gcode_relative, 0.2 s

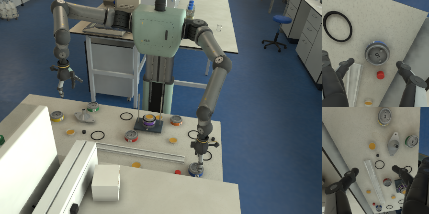R 482 -426 310, -2 0 -100, -98 18 2, 80, tips 0 -50 145, 23 103 129, 0 48 146, -23 103 129. L 623 344 80, -1 -1 -100, 98 19 -1, 102, tips 0 61 145, 23 -103 129, 0 -59 147, -23 -103 129. Base. Camera 1697 246 1162, -81 -9 -58, -16 98 7

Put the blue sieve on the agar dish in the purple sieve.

T1 G91 G1 X0.0 Y0.0 Z0.0 A0.0 B0.0 C0.0 S80.1
T2 G91 G1 X2.8 Y1.9 Z-7.8 A0.0 B0.0 C0.0 S102.5
